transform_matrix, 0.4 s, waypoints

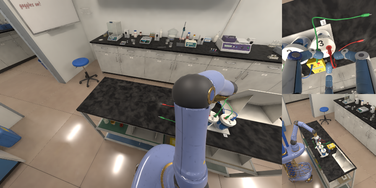R 473 -106 158, 20 9 -97, 68 70 21, 28, tips 0 -24 132, 19 11 132, -18 11 132. Base. Head 15 47. Camera 17 172 704, 66 18 -73, 26 -97 0
matrix: -0.700 0.684 0.204 0.473 0.709 0.700 0.089 -0.106 -0.082 0.207 -0.975 0.158; gripper: 0.028; thumb: 0.000 -0.024 0.132; index: 0.019 0.011 0.132; middle: -0.018 0.011 0.132
base: 0.000 0.000 0.000
head: 0.260 0.821

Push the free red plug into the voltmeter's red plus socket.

matrix: -0.466 0.868 0.170 0.483 0.883 0.444 0.153 -0.082 0.058 0.222 -0.973 0.186; gripper: 0.027; thumb: 0.000 -0.021 0.132; middle: -0.018 0.010 0.132
head: 0.259 0.821
